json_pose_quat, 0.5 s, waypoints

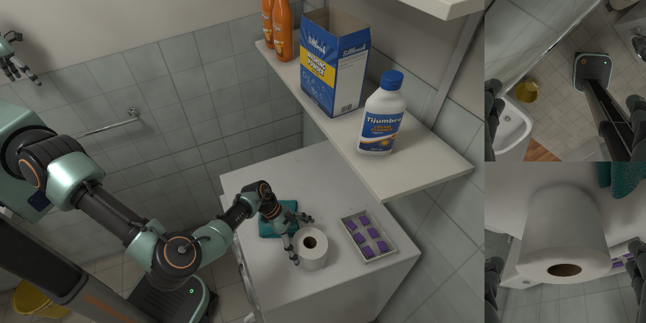R 344 -677 100, 5 -57 -82, 100 10 0, 126, tips 0 -75 145, 12 74 146, -12 74 146. L 314 325 548, 0 0 -100, 0 -100 0, 126, tips 0 75 145, 12 -74 147, -12 -74 147. Camera -61 -830 954, 54 42 -73, 47 -87 -16
{"right": {"position": [0.344, -0.677, 0.100], "rotation": [0.221, 0.641, 0.707, -0.203], "gripper": 0.126, "thumb": [0.000, -0.075, 0.145], "index": [0.012, 0.074, 0.146], "middle": [-0.012, 0.074, 0.146]}, "left": {"position": [0.314, 0.325, 0.548], "rotation": [0.000, -1.000, 0.000, 0.001], "gripper": 0.126, "thumb": [0.000, 0.075, 0.145], "index": [0.012, -0.074, 0.147], "middle": [-0.012, -0.074, 0.147]}}

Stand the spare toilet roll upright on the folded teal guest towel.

{"right": {"position": [0.346, -0.698, 0.069], "rotation": [0.222, 0.641, 0.707, -0.199]}, "left": {"position": [0.314, 0.326, 0.547]}}
